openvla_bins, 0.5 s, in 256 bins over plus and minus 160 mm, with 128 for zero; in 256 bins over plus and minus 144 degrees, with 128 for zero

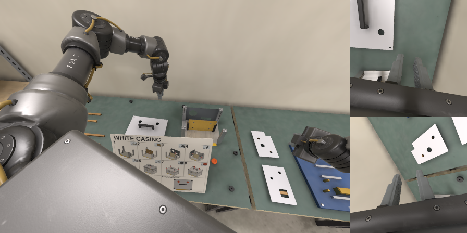R 486 95 535, 32 1 95, -36 92 12, 29. L -86 -126 793, -4 55 83, 27 -80 54, 20. Base. Camera 733, 0 -63 -78

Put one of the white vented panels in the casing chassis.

129 129 128 128 128 128 68 15 119 134 136 133 126 47 128 128 128
